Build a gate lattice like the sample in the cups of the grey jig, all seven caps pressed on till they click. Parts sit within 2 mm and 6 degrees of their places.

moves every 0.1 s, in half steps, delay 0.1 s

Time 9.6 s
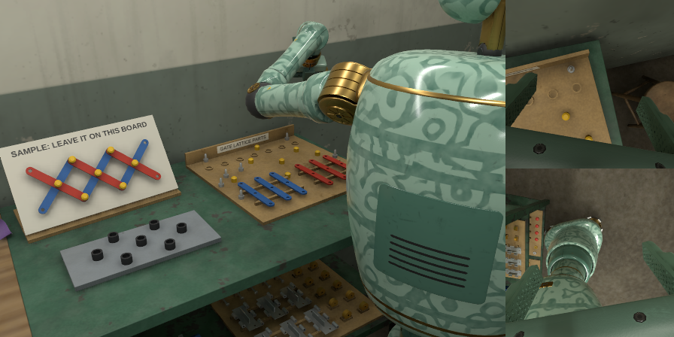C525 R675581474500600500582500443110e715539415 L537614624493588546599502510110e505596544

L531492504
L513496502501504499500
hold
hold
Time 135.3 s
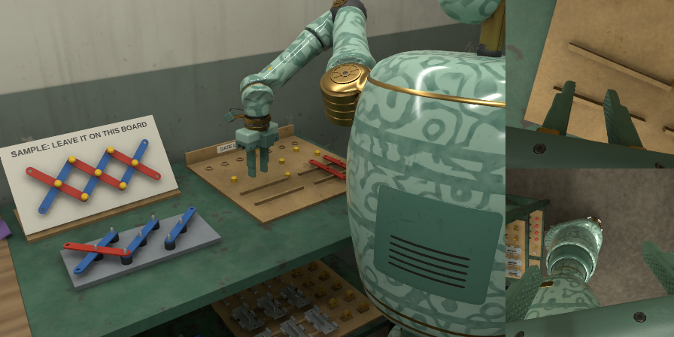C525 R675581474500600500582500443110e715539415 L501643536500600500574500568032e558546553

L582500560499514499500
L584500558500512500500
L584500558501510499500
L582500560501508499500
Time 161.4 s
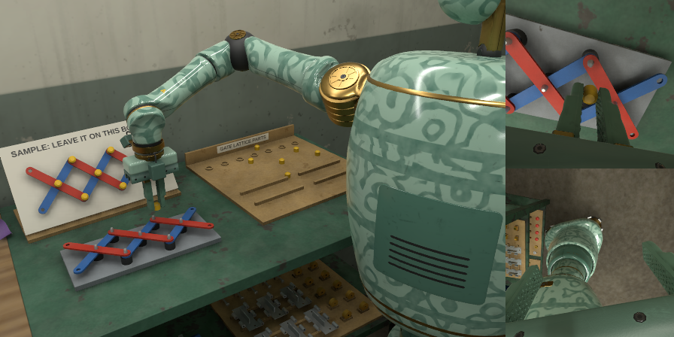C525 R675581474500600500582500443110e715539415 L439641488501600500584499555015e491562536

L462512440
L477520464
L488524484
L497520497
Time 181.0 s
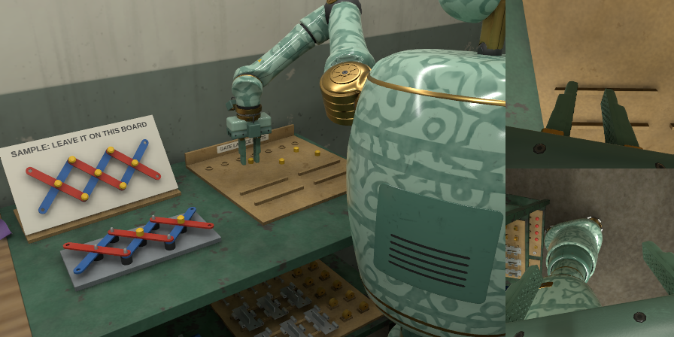C525 R675581474500600500582500443110e715539415 L495641551500600500592500538027e554543553

L562498588501480499500
L560498589501484499500
L557502586500486500500
L553514582
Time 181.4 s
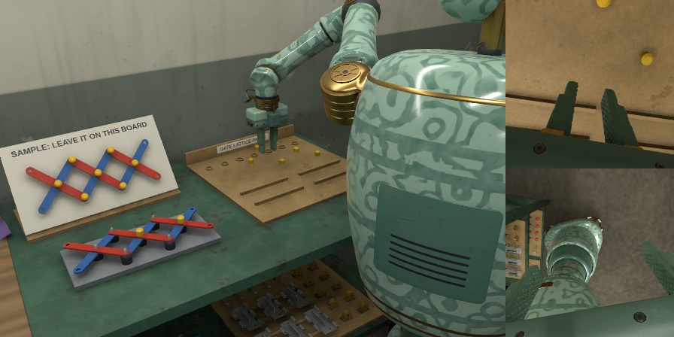C525 R675581474500600500582500443110e715539415 L508640570500600500586500551027e564545551

L551530573501496499500
L530548546e500534511
L509560519
L499554501
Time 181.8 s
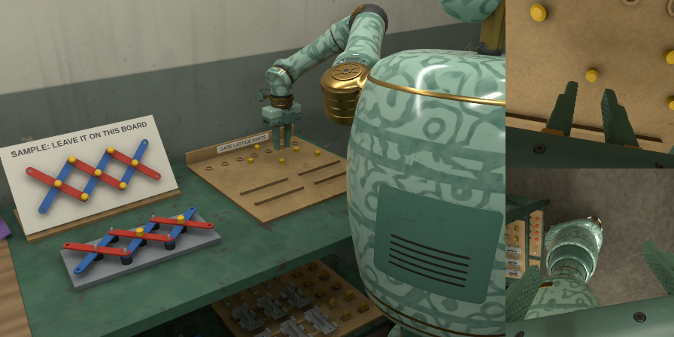C525 R675581474500600500582500443110e715539415 L518646584500600499584500554027e568551552

L499540499
L499528499
L499520499
L499512499
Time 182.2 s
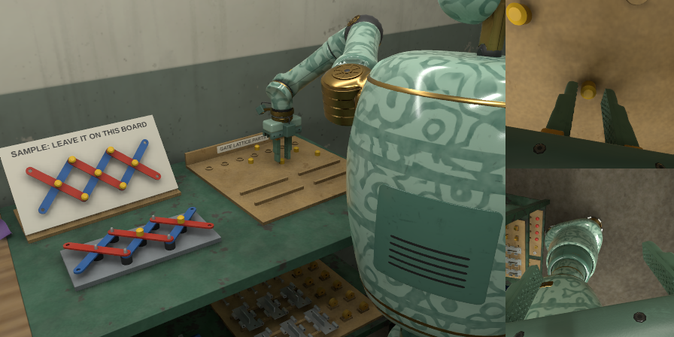C525 R675581474500600500582500443110e715539415 L518656585501600500584499554027e567558554

hold
hold
hold
L500498500500498500473
hold
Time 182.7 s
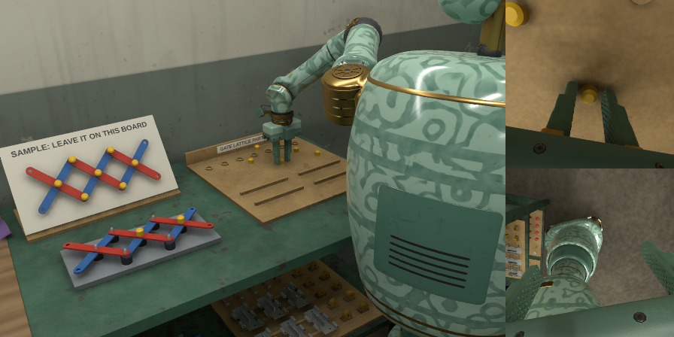C525 R675581474500600500582500443110e715539415 L518657585501600500584499554027e566559555

hold
hold
L499500499
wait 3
L500488500
L500472500
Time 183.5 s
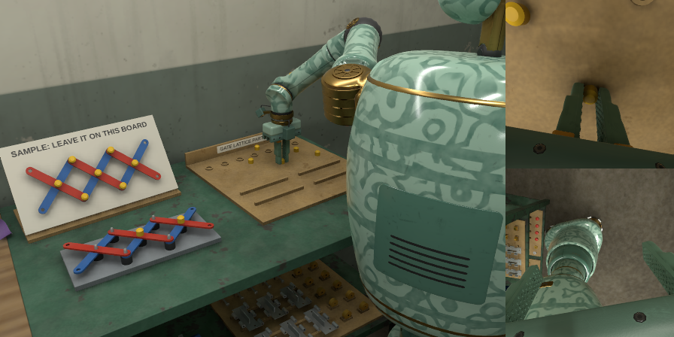C525 R675581474500600500582500443110e715539415 L517657585501600500583499555015e566559555

L499454499
L494440494
L479436475e497450486
L459444454
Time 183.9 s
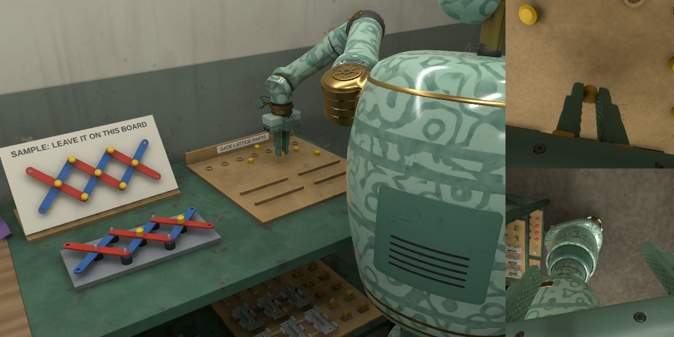C525 R675581474500600500582500443110e715539415 L517649585501600500583499555015e568553553

L439462434500500500500
L432484423
L430496421
L428498419e448488506
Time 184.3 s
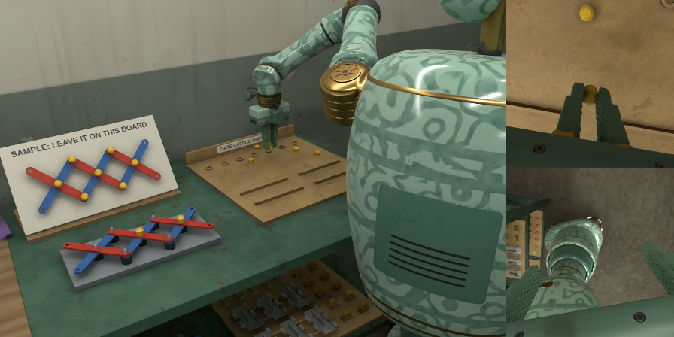C525 R675581474500600500582500443110e715539415 L506641572501600501584499555015e563545552

L427500418
L425500419
L427500421
L428500422
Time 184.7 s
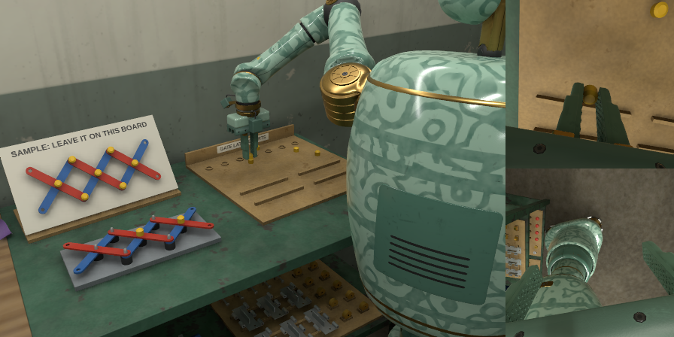C525 R675581474500600500582500443110e715539415 L491641555501600501584499555015e550544553

L428500419
L428500419
L430500418
L428500419e417510488
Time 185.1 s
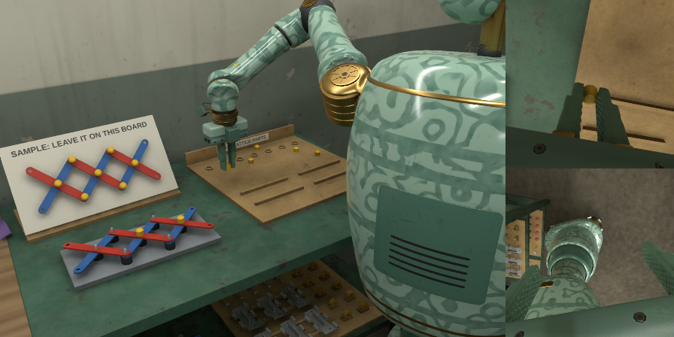C525 R675581474500600500582500443110e715539415 L477641539501600501584499555015e535546553

L428498422
L427498421
L428500419
L428500422
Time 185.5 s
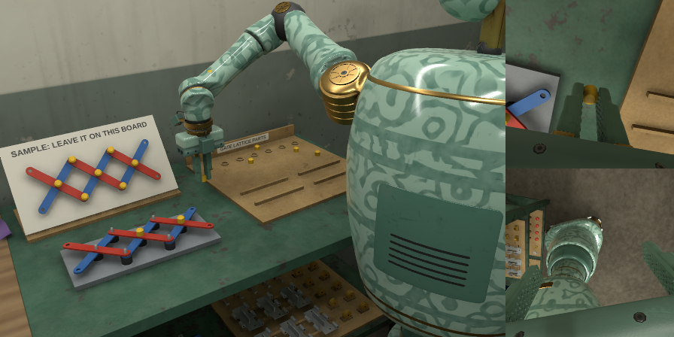C525 R675581474500600500582500443110e715539415 L462641522501600501584499555015e517549550

L427500421
L428500419
L430500421
L430500423
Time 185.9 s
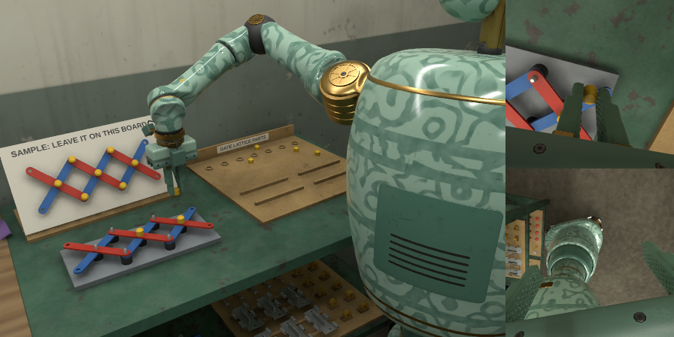C525 R675581474500600500582500443110e715539415 L447641505501600500584499555015e500555543

L430498423
L430498421
L430500421
L428500419
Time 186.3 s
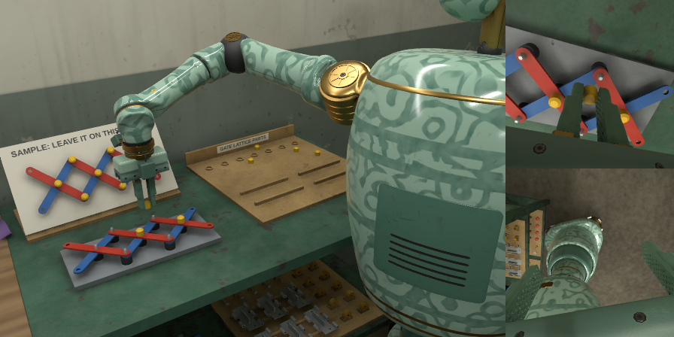C525 R675581474500600500582500443110e715539415 L432641489501600500584499555015e486564532

L428500419
L430500421
L438506432
L450514445
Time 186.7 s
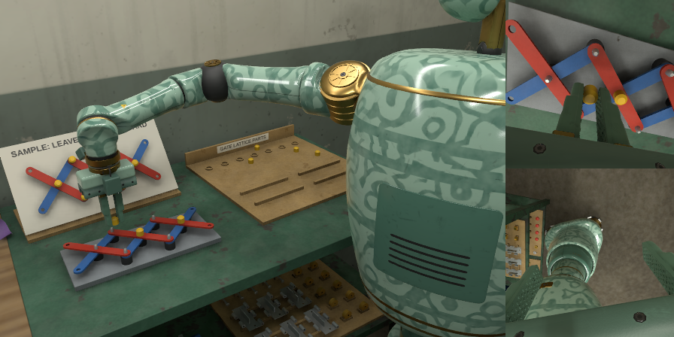C525 R675581474500600500582500443110e715539415 L418641472502600500584499555015e475576516

L470522468e486532453
L486526488
L496522501
L499514501
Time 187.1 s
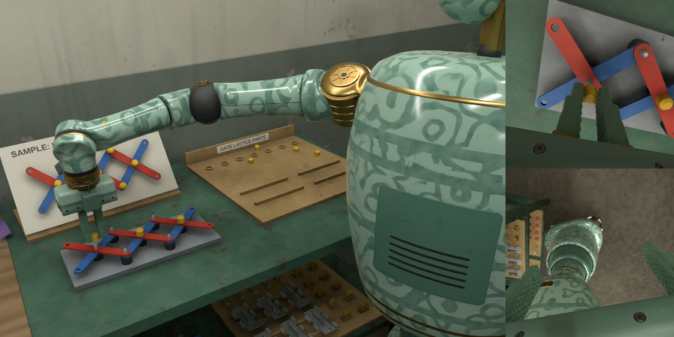C525 R675581474500600500582500443110e715539415 L411645465501600500584499555015e471583504

hold
hold
L500500500
hold
hold
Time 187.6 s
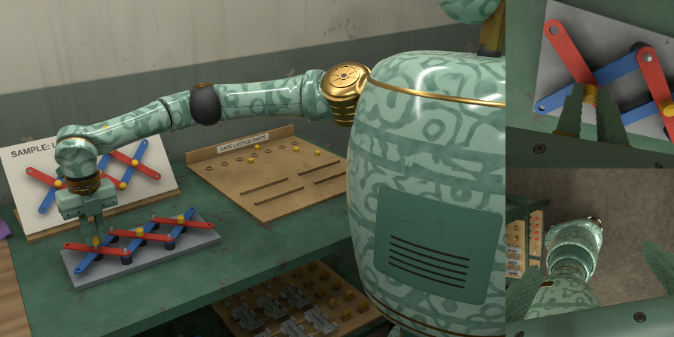C525 R675581474500600500582500443110e715539415 L411647465500600500584499555015e471584504

L500502500
L499504499
L499506499
L499506499
L499508501
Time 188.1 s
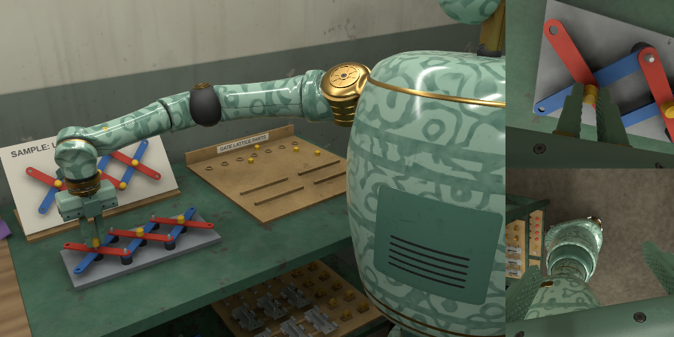C525 R675581474500600500582500443110e715539415 L411648464501600500583499555015e471584504

L500508500
L500508500
L500508500
L500508500
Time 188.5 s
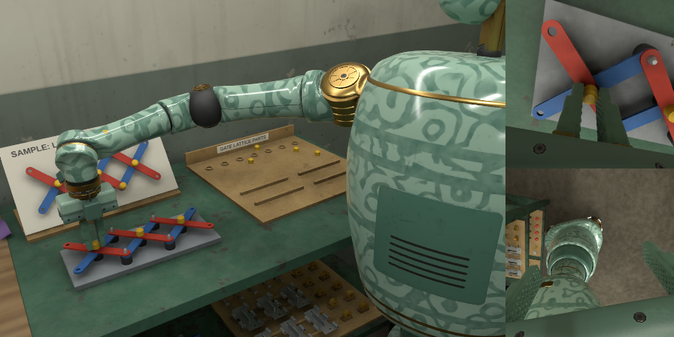C525 R675581474500600500582500443110e715539415 L411650465500600500584499555015e471585503

L500510500
L500512500
L500514500
L500516500
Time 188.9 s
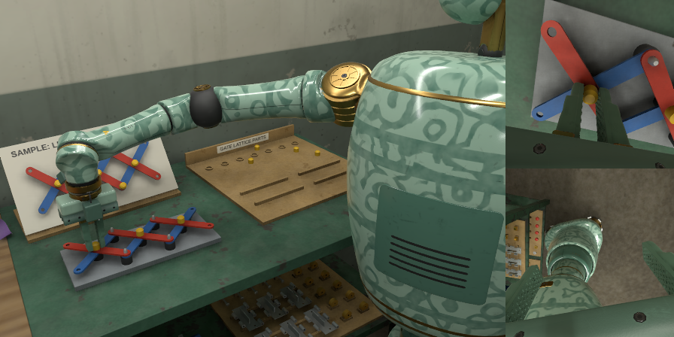C525 R676581474500600500582500443110e715539415 L411650465500600500584500555015e471585503

L500518500
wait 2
L500512500
L500508500
L500502500
L500498500
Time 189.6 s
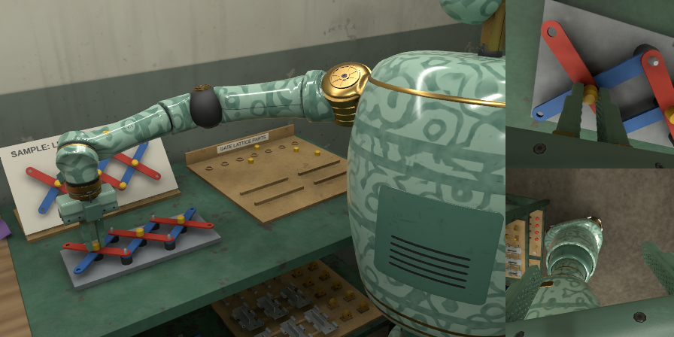C525 R676581474500600500582500443110e715539415 L411650465500600500584500555015e471585503

L500496500
L500494500
hold
hold
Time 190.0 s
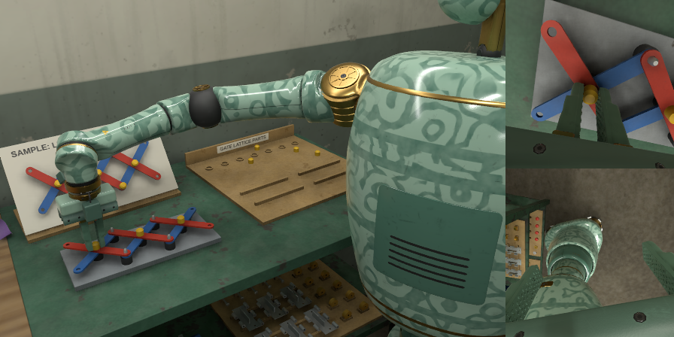C525 R675581474500600500582500443110e715539415 L411650465501600500584499555015e471585503

L500496500
hold
hold
L501500499
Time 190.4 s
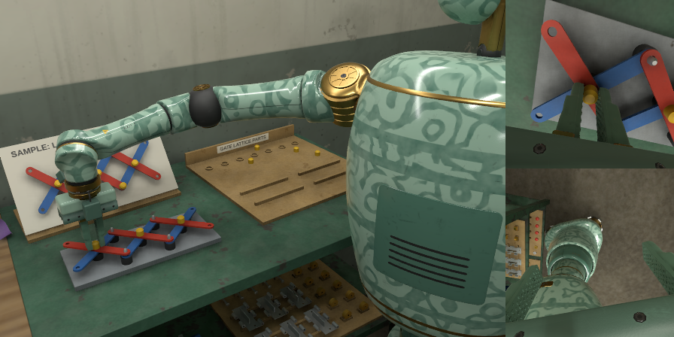C525 R675581474500600500582500443110e715539415 L411650465500600500584499555015e471585504

L501504499
hold
hold
L500500500500500500514
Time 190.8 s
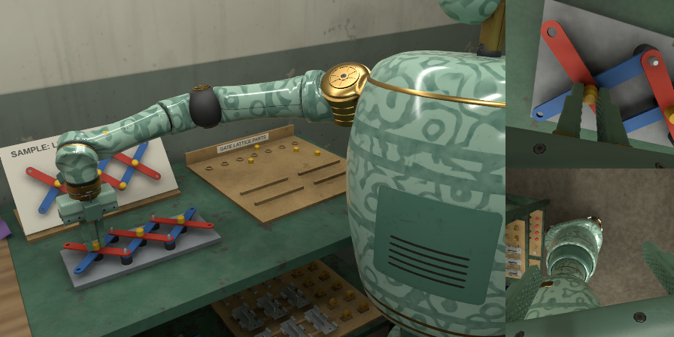C525 R675581474500600500582500443110e715539415 L411650465500600500584499555015e471585504

L500500500500500500512
hold
hold
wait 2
L500488500
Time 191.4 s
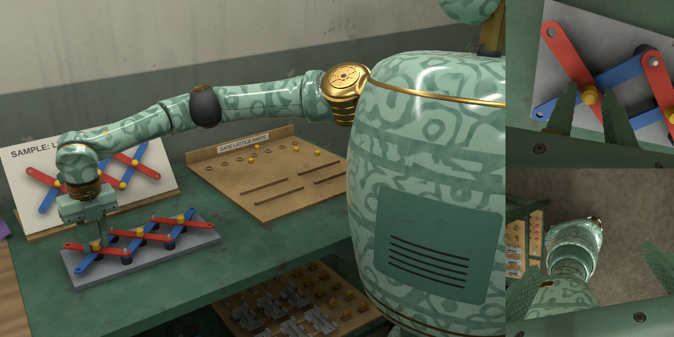C525 R675581474500600500582500443110e715539415 L411650465500600500584499555027e471585503

L501474501
L507460510
L518454524
L536464552
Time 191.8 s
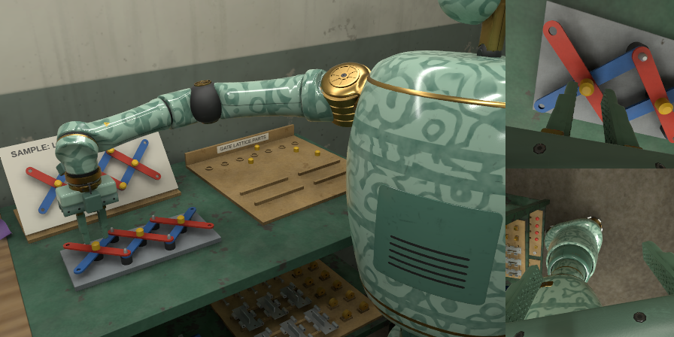C525 R675581474500600500582500443110e715539415 L412644466500600500584500555027e471583505

L552480575
L559492588
L562498591
L562500591
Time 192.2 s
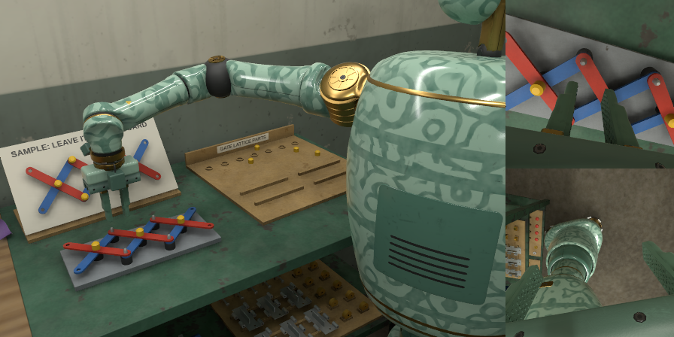C525 R675581475500600500582500443110e715539415 L422641482500600501583500555027e478573521

L562500588
L563498589
L564498588
L563500586e564452544
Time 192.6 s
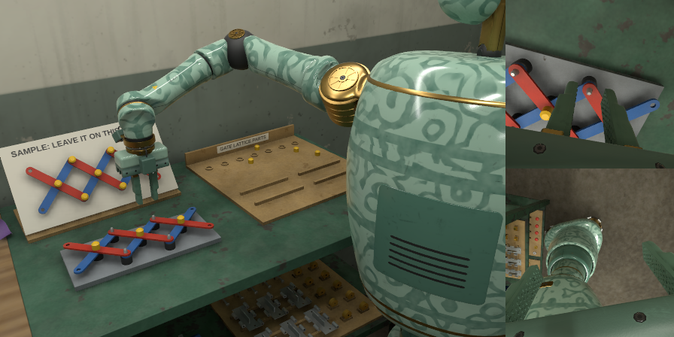C525 R675581474500600500582500443110e715539415 L435641500500600501584500555027e490561535

L562500588
L562500588
L562500588
L562500588
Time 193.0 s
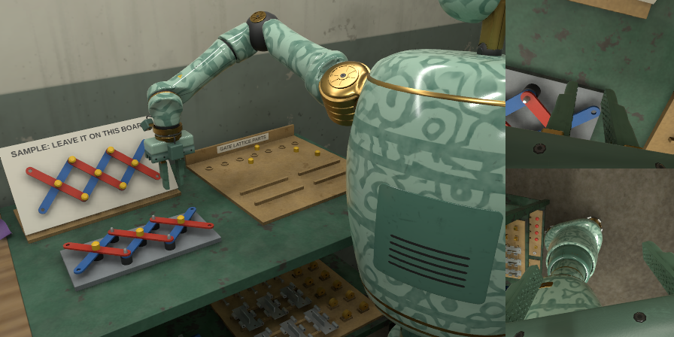C525 R675581474500600500582500443110e715539415 L448641518500600500583500555027e504552544

L560500586
L559500588
L562500588
L562498588
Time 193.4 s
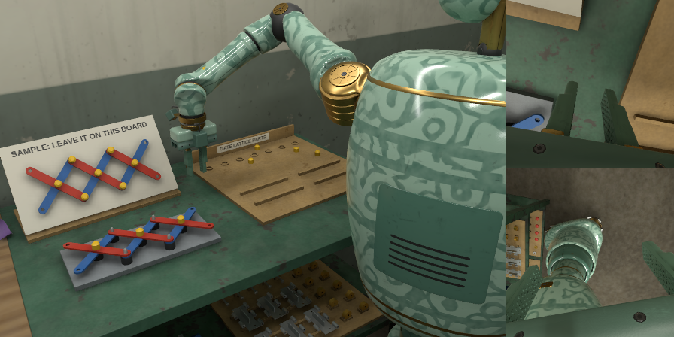C525 R675581474500600500582500443110e715539415 L460641537500600500584500555027e519548550

L559498588
L559498588e555492508
L560498586
L562498588
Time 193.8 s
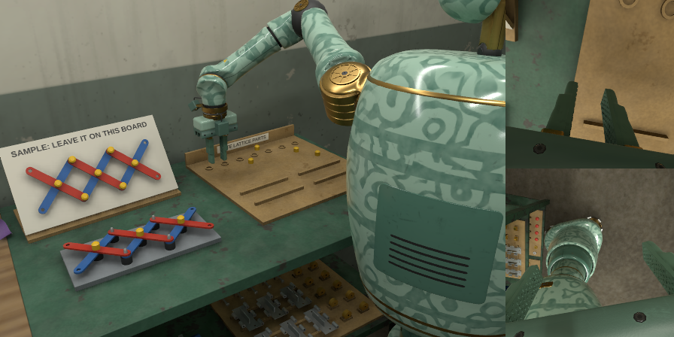C525 R675581474500600500582500443110e715539415 L473641556500600500584500555027e532547553

L560498589
L560500589
L559502588
L556512582
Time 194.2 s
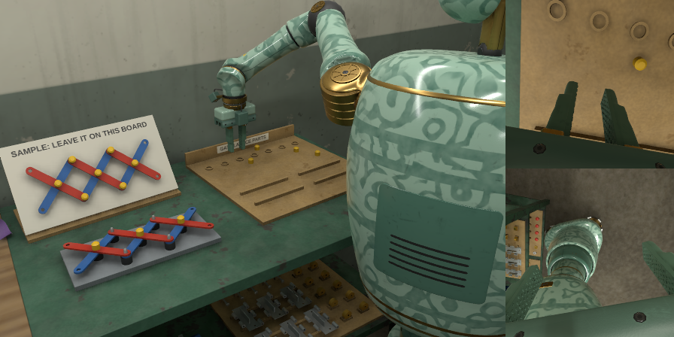C525 R675581474500600500582500443110e715539415 L485641574500600500583500555027e543548555

L549526572e518526507
L532548545
L512560519
L500554503
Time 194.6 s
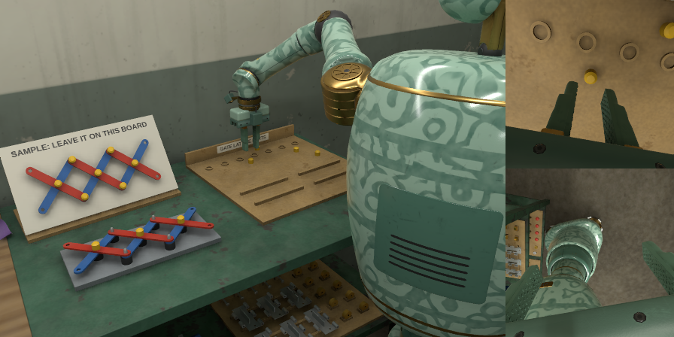C525 R675581475500600500582500443110e715539415 L494648587500600500583500555027e548554557

L499540499
L499528499
L499520499
L500512500
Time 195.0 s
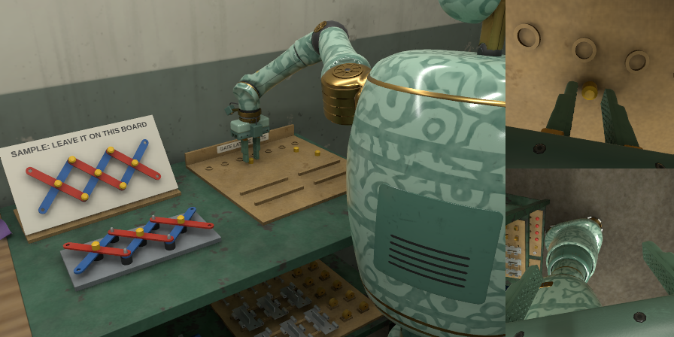C525 R675581474500600500582500443110e715539415 L494656587500600500583500555027e547561558

hold
hold
L499498499
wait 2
L500498500500500500473
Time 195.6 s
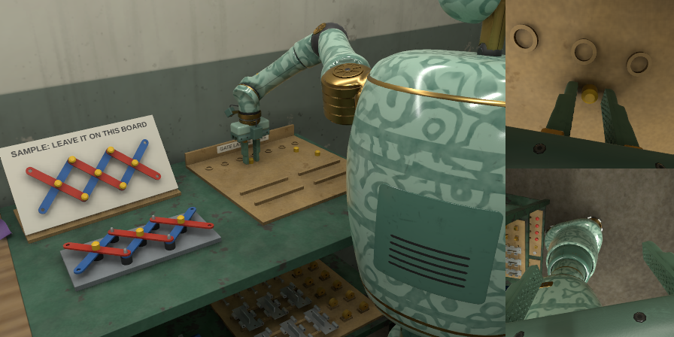C525 R675581474500600500582500443110e715539415 L494657587500600500584499555027e546562558

hold
hold
hold
L499500499
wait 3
L500488500
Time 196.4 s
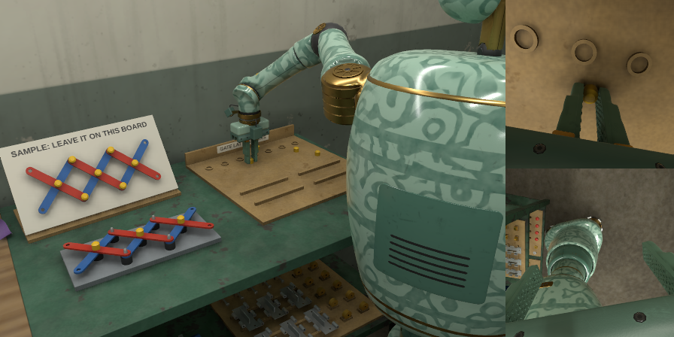C525 R675581474500600500582500443110e715539415 L494657587500600500584500555015e546562558

L500476500
L501458499
L497444494e503458492
L484438477
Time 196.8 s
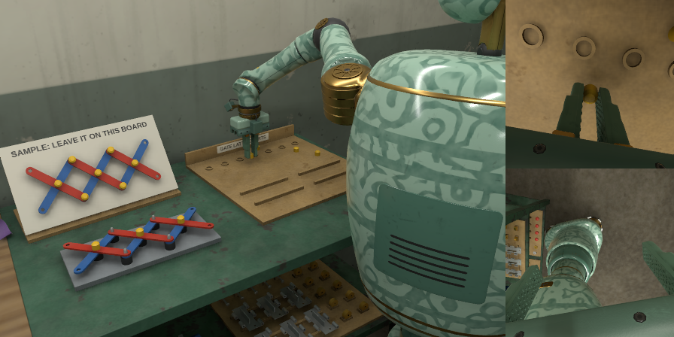C525 R675581474500600500582500443110e715539415 L494651587500600501584499555015e547559558

L467442457
L452462438
L442480428
L437494419
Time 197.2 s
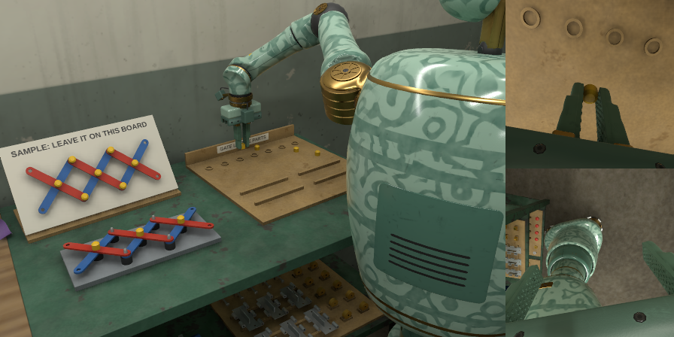C525 R675581474500600500582500443110e715539415 L486641577501600501584499555015e545550555

L437498417e451488492
L437500417
L437500414
L437498417
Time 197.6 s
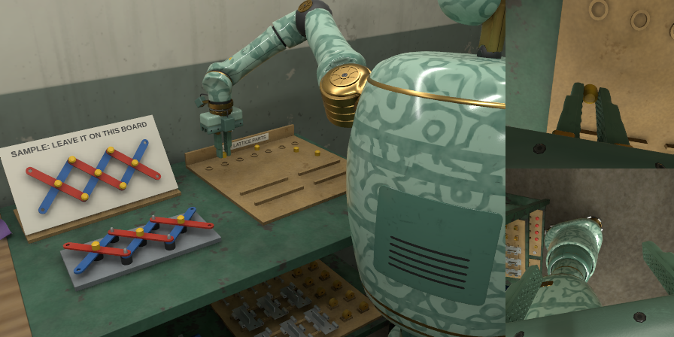C525 R675581474500600500582500443110e715540415 L473641560501600501584499555015e535547554

L437500417
L438500418
L438500418
L438500418
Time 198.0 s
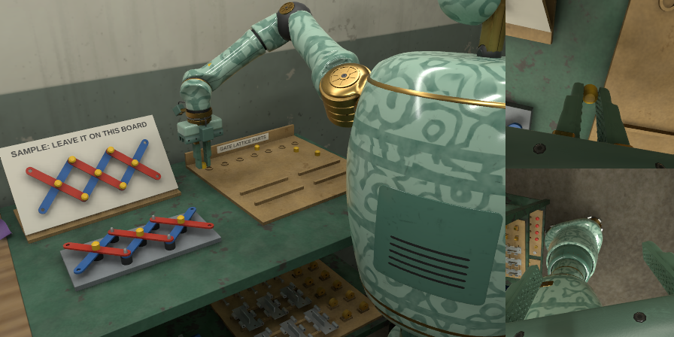C525 R675581474500600500582500443110e715539415 L460641543501600501584499555015e523548551

L437500417
L438500415
L440500417e433514470
L438498418
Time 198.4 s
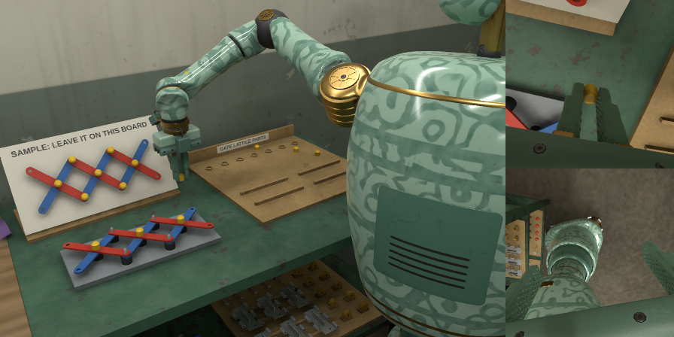C525 R675581474500600500582500443110e715539415 L448641525501600500584499555015e509551547

L438498418
L438500418
L438500418
L440500419
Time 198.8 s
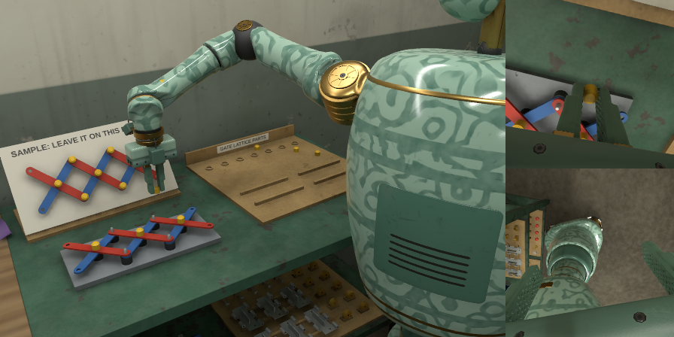C525 R675581474500600500582500443110e715539415 L435641508501600500584499555015e495556539

L438500415
L438498418
L441500421
L449508432
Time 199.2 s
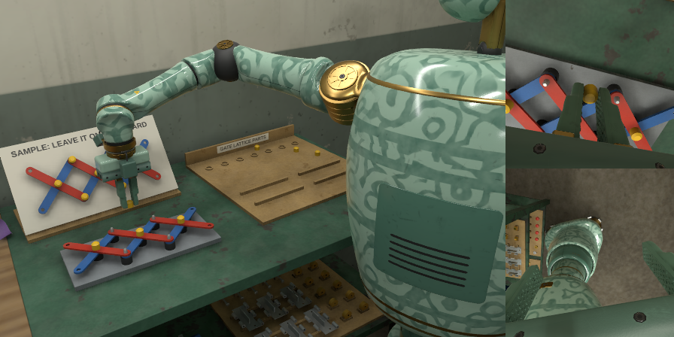C525 R675581474500600500582500443110e715539415 L422641491501600500584499555015e483566528

L460516447
L478522468
L490526487
L497522500
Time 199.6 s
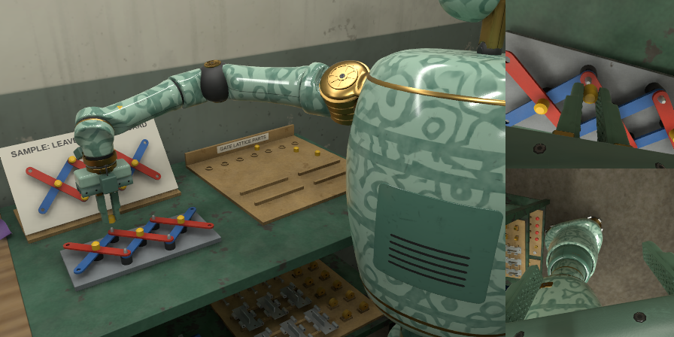C525 R675581474500600500582500443110e715539415 L415644481501600500584499555015e476575518

L499514501
L500506500
hold
hold
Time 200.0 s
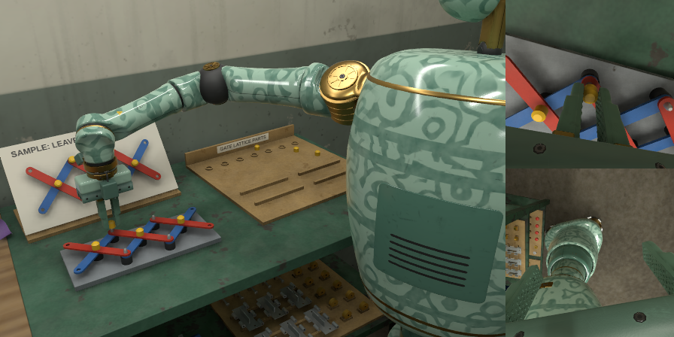C525 R675581474500600500582500443110e715539415 L415647481501600500584499555015e476576517

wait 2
L499500501
L499502501
L499506499
L499506499
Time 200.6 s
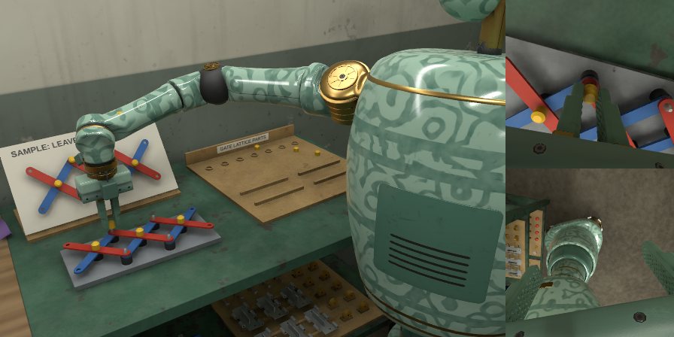C525 R675581474500600500582500443110e715539415 L415648482500600500584500555015e476576517

L500506500
L500506500
L500508500
L500508500
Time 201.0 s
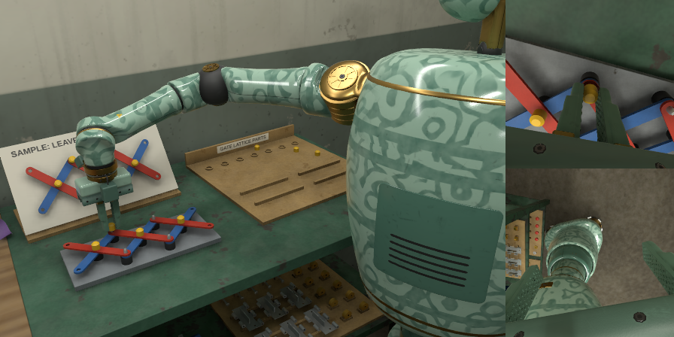C525 R675581474500600500582500443110e715539415 L415649482500600500584499555015e476577517

L500508500
L500508500
L500510500
L500512500
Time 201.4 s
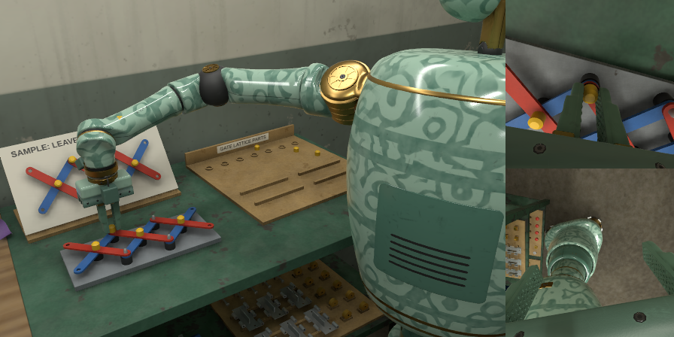C525 R676581474500600500582500443110e715539415 L415650482500600500584500555015e476577517

L500514500
hold
L500516500
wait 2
L500510500
L500506500
L500502500
L500498500
